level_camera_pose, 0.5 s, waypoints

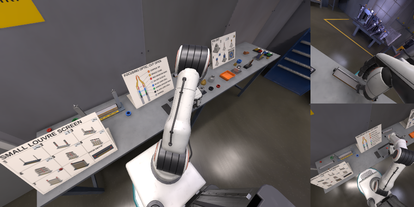R 294 717 566, 0 100 0, 55 0 -84, 27, tips 21 42 176, 33 91 178, 9 91 178, -14 57 94, -30 55 85. Base. Head -34 52. Camera 778, 0 79 62, 100 0 0
R574679392500600500555500416027t500500500i500500500m500500500r500500500l500500500 B500500500 E500500

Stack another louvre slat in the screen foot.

R573683391500600500555500416013t501509499i500493499m500491499r500500498l500500499
